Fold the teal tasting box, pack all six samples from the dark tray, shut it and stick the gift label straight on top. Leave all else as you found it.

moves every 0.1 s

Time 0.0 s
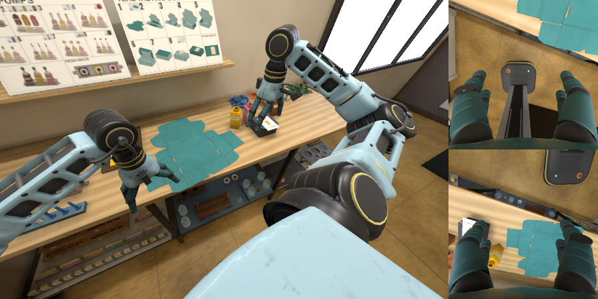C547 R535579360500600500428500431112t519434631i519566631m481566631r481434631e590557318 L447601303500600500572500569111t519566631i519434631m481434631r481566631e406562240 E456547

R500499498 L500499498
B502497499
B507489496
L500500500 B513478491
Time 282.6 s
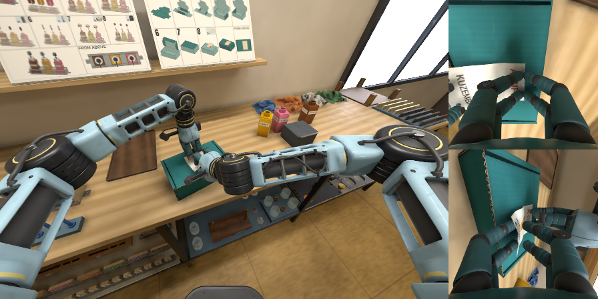C543 R481597335454559567466419549009t519482630i519507628m481507628r481484630e581551298 L467603355500600501445499584000t519508630i519493630m481493630r481508630e417557298 E500543

Rt500502500i500502502m500502502r500501500 Lt500503501i500497501m500497501r500502501
Rt500501500i500501502r500501500 Li500496502m500496502
Rt500501500 Li500495502r500502501
Rm500501501 Li500495502m500496502r500503501
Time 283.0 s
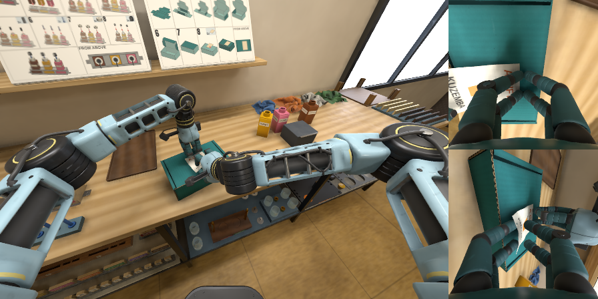C543 R482596333455561565465421550009t519484630i519509630m481508630r481485630e582550298 L467603355500600502445499584000t519509630i519493630m481492630r481508630e417557298 E500543

Rt500500501 Lm500495502
Rt500501500i500499499m500499500r500502499 Lt500502502i500494503
R500501499t500504498i500493497m500493497r500507497 Lt500503502m500494503r500504502
Rt500508497i500488495m500488495r500513495 Li500493503
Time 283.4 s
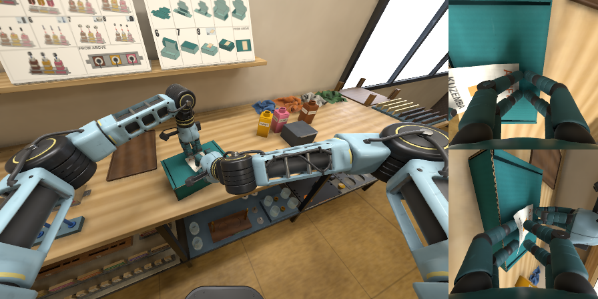C543 R482596333455561565465421550004t519486630i519506629m481506629r481487629e582550298 L467603355500600502445498584000t519508631i519492630m481492630r481509631e417557298 E500543

R501502499t500508497i500487494m500487494r500513495 Li500493503m500494503
R501501498t500505498i500493496m500492496r500508497 Lt500504502r500504501
R501501498t500505498i500493497m500491496r500508497 Li500492503m500493503
R501501498m500492496 Lt500505502
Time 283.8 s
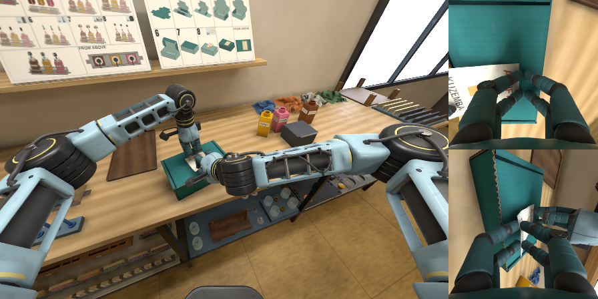C543 R482597333455561565465421550000t519489629i519502628m481503628r481490629e582550298 L467603355500600502445498584000t519508631i519492630m481492631r481510631e417557298 E500543

Li500492503
Rr500509496 Li500491503r500503501
Lm500492502
Lt500506502m500492503
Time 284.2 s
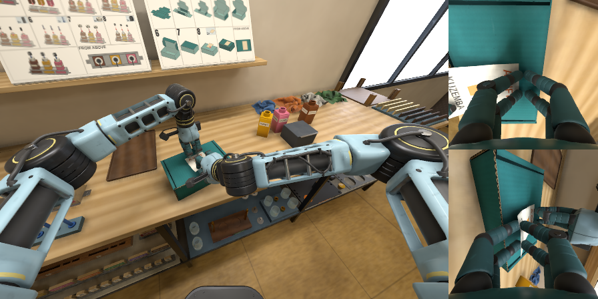C543 R482597333455561565465421550000t519489629i519502628m481503628r481490629e582550298 L467603355500600502445499584001t519508631i519491631m481491631r481511631e417557298 E500543

Li500491504
Li500492503r500502501
Ri500493496 L499501500r500501501
L498491501t500505501
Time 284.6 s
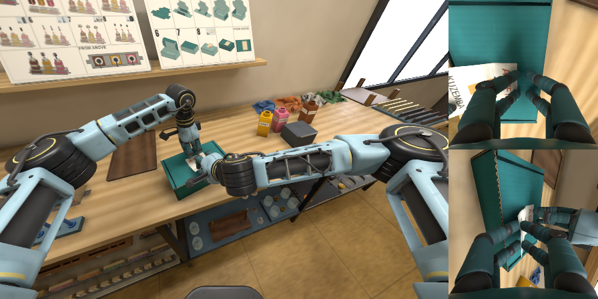C543 R482597333455561565465421550000t519489629i519502628m481503628r481491629e582550298 L467603355500600501445499584008t519512632i519487632m481487632r481512632e417557298 E500543

R499495502501501501500 L493478502i500495502m500497501r500499500
R496486504503502502500 L485463502t500500499i500498500r500498499
R492477508504502503500e494490501 L474457499t500496499i500505499m500504499
R489471513i500494497r500508497 L463462496i500506498m500505498r500498499
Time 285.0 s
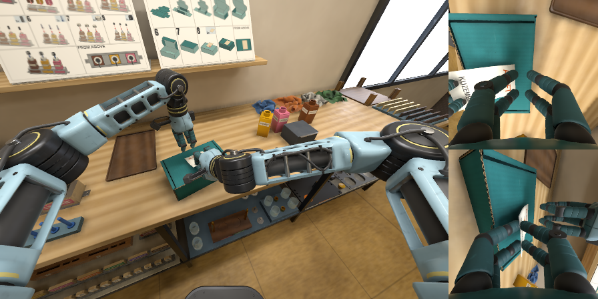C543 R481592334455558568468419549000t519489629i519502628m481503628r481491628e581549297 L462592356500600502445498584010t519512632i519485633m481486633r481511631e415553297 E500543

R488472516 L464474495i500506498
R488476517 L476485496
R489483516
R490490516 L498498498
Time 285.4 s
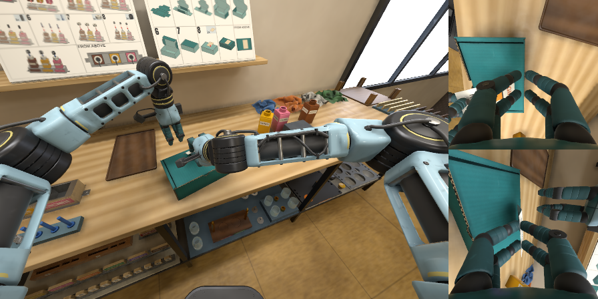C543 R477584340455558568468419548000t519489629i519502628m481503628r481491629e578544298 L454586355500600502445499584004t519510631i519490631m481489631r481510631e410550294 E500543

R492495513 Lm500501500
hold
hold
hold
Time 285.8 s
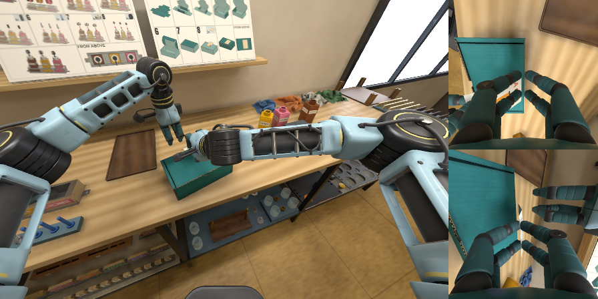C543 R475584343455558568468418548000t519489629i519502628m481503628r481491629e576544298 L454586354500600501445499584004t519510631i519490631m481490631r481510631e410550294 E500543

hold
R502507497
R503514495
R506521492
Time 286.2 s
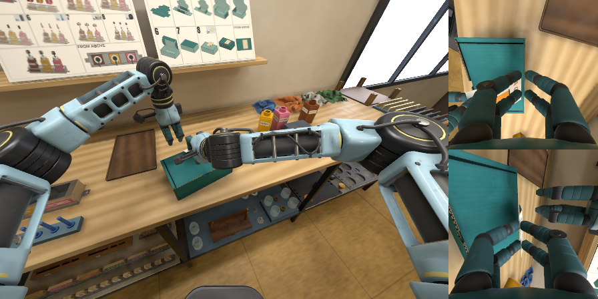C543 R475585342455558568468418548000t519489629i519502628m481503628r481491629e576545299 L454586355500600501445499584004t519510631i519490631m481490631r481510631e410550294 E500543

R508523489e504511500 L503500499
R508524488t500504498e504511500 L517507501
R507523489e502511500 L531515503
R505520492r500508496e503509500 L538525502500500501500
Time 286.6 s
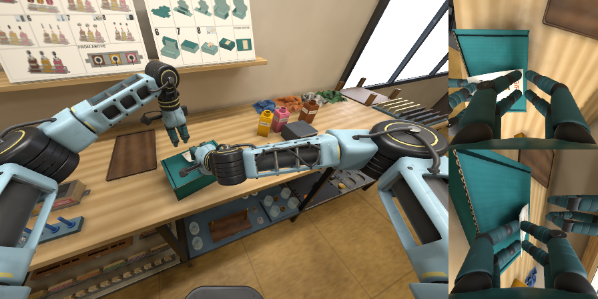C543 R478594339455558568468418548000t519489628i519502628m481503628r481491629e578549299 L460590355499600501445499584004t519510631i519490631m481490631r481510631e413551296 E500543

R504515495e502507500 L535530500
R502509497e501504500 L523524498
Re501502500
Ri500495497
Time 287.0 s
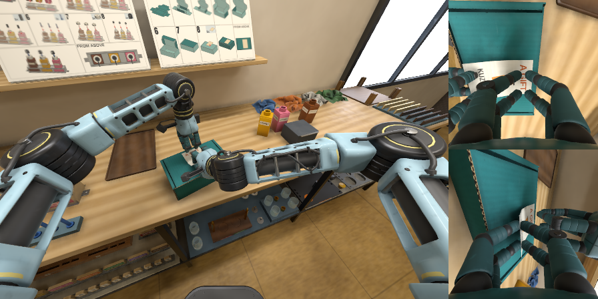C543 R478597338455558568468418548000t519489628i519502628m481503628r481491628e578550298 L467596355498600501445498584004t519510631i519490631m481490631r481510631e418554298 E500543

hold
hold
R501499499500499500500
R501499500500498500500 L500501499
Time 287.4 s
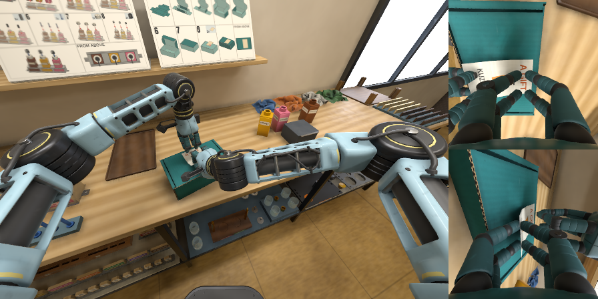C543 R478597338455558568468418548000t519490628i519502628m481503628r481491628e578550298 L467596355499600501445498584004t519510631i519490631m481490631r481510631e418554298 E500543

L500508500
L499516500
R501500499 L499519500
L500517499501500499500
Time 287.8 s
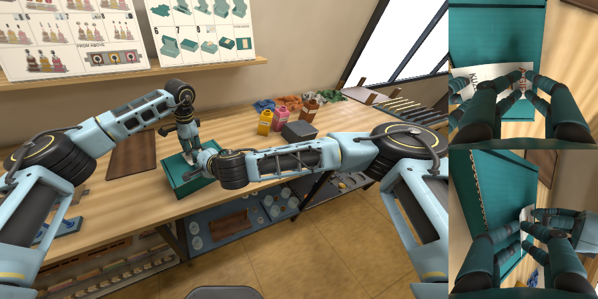C543 R479597338454558567467418548000t519490628i519502628m481503628r481491628e579550298 L467601356499600501445498584004t519510631i519490631m481490631r481510631e418556298 E500543

L500512499
L501508499
hold
hold
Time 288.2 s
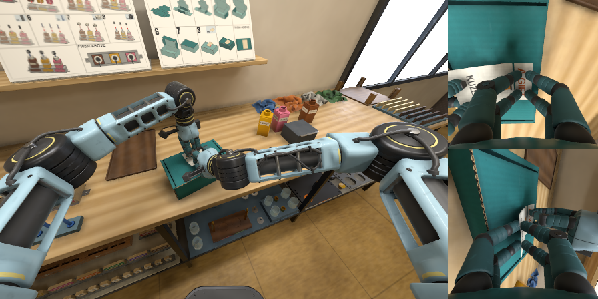C543 R479597339454558567468418548000t519490628i519502628m481503628r481491628e579550299 L467602356499600502445498584003t519510631i519490631m481490631r481510631e417557298 E500543

L500508499
Lt500499500
hold
hold
Rt500502499i500497499m500496498r500504498 Lm500499500
